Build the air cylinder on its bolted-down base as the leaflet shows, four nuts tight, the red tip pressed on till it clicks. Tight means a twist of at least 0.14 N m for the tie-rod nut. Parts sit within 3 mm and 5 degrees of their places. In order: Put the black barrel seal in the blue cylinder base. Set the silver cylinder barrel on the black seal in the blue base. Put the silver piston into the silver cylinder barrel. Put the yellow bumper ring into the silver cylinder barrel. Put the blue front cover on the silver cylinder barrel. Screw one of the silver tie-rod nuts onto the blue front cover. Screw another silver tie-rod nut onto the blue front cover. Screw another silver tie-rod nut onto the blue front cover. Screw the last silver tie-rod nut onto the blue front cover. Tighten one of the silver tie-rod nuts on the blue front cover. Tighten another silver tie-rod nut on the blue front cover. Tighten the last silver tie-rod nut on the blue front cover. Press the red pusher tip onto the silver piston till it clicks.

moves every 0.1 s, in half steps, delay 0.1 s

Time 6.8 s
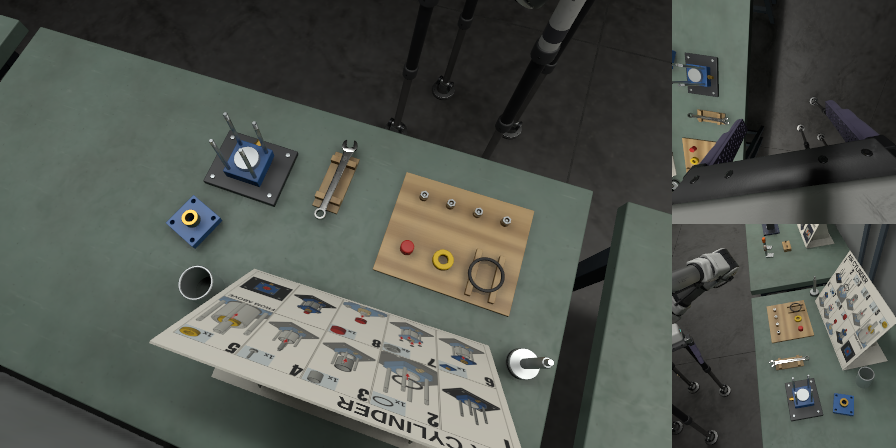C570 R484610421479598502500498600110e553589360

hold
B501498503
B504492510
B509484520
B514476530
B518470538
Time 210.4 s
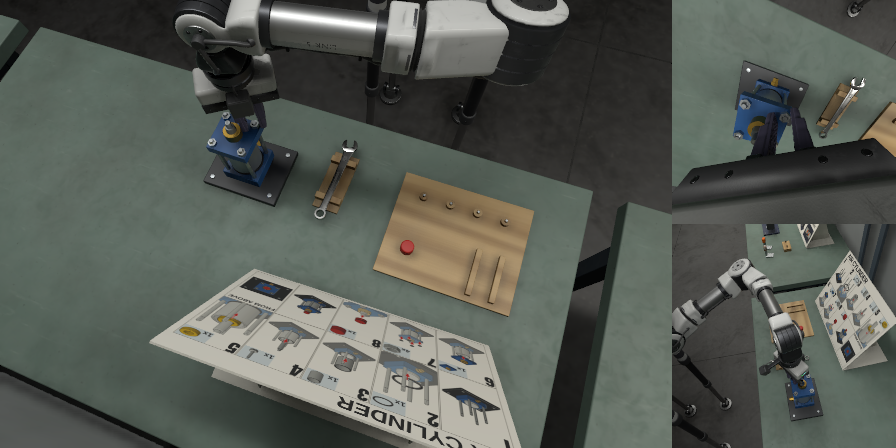C570 R458655349499600500595501530020e549603344

R500498500500386500500e500476508
R500500500500386500500e502500501
R500500500500388500500
R500500500502388501500e500502500
R500498500500388500500e501504498
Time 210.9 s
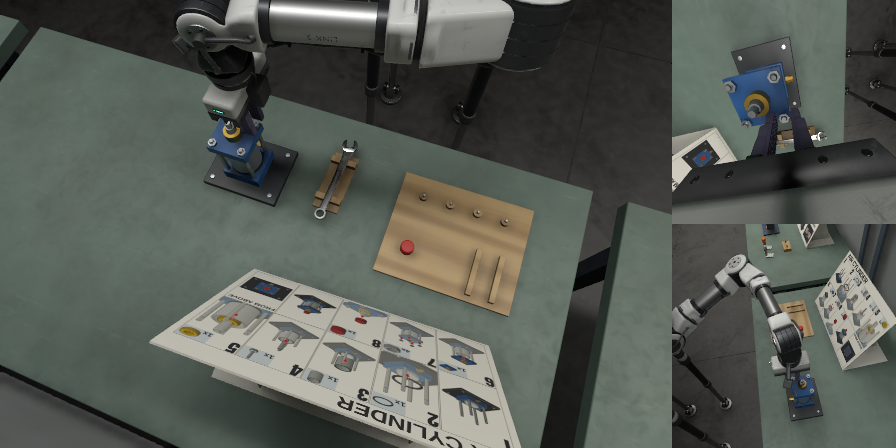C570 R458655349500600500525500597020e549599346

R500500500500388500500
R500500500500388500500e500500500
R500500500500386500500e500502500
R500502500500386500500e500500500
R500500500500386500500e501504498
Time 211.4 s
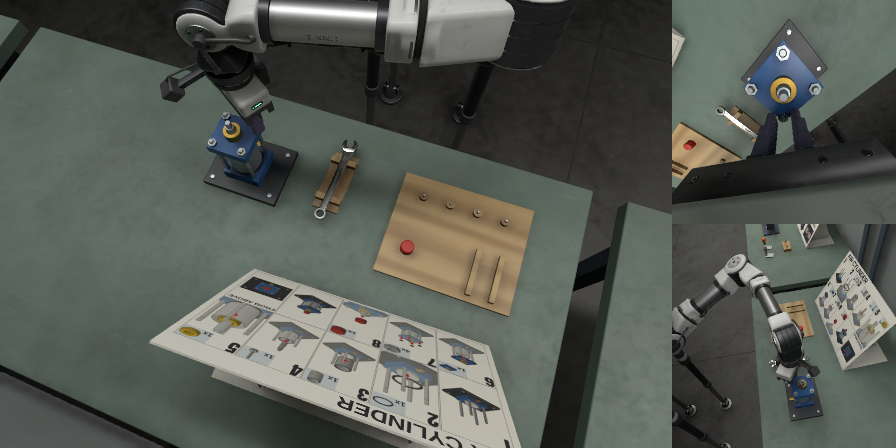C570 R458655349500600500425500566020e549598346

R500500500500388500500
R500500500500388500500e500500500
R500500500500388500500e498502499
R499500502500388500500
R500500500500394500500e499506498
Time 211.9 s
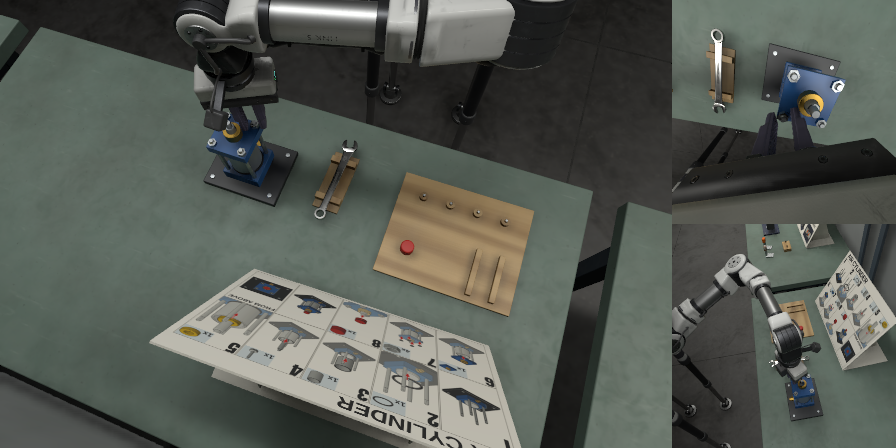C570 R458655349499600500404500472020e549598346

R500498500500432500500e498518493
R500502500500472500480
hold
hold
hold
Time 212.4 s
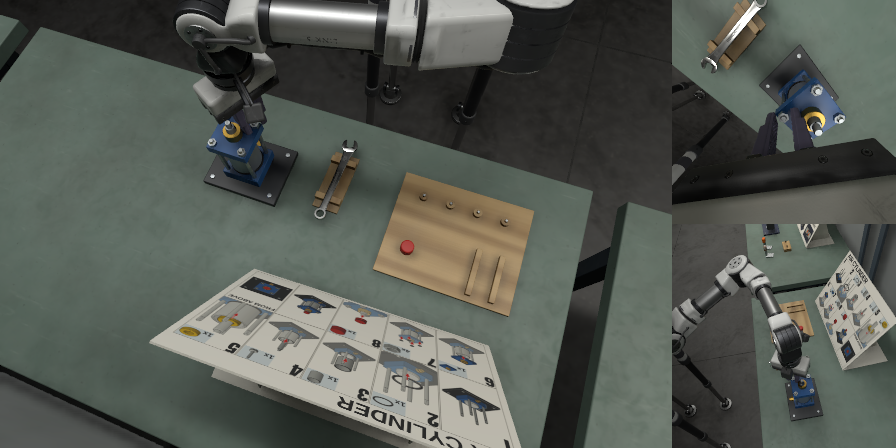C570 R458655349500600500423500436020e549600345

hold
hold
R500500500500508500500
R500500500500546500500
R500500500500586500500
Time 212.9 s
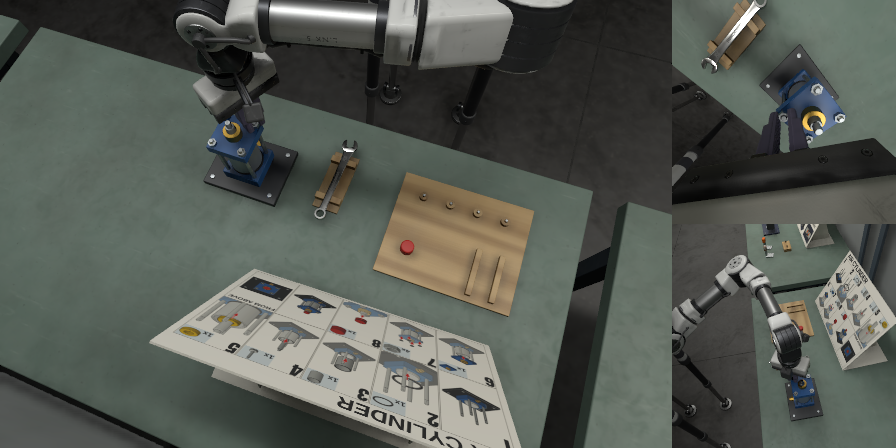C570 R458655349500600500420500440012e549601345

R499500498500608500500
R499500498500612500500
R499500498500612500500e496534491
R499500498500612500500
R499500498499612502500
